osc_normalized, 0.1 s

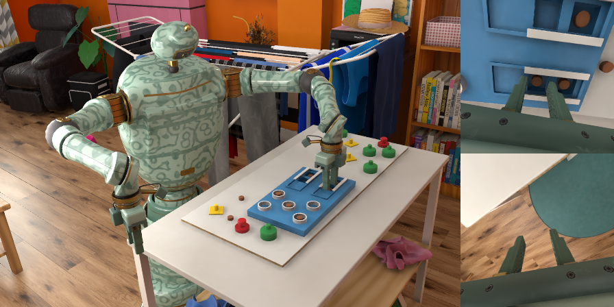R 643 -360 106, 0 0 -100, 100 -1 0, 41. L 619 301 47, 0 -1 -100, -26 96 -1, 33. Base. Camera 1589 -588 786, -79 43 -43, 50 86 -6

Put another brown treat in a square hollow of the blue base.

[0.000, 0.000, 0.000, 0.000, 0.000, 0.000, 0.26, -0.019, 0.018, 0.031, 0.000, 0.002, -0.056, 0.41, 0.000, 0.000, 0.000]
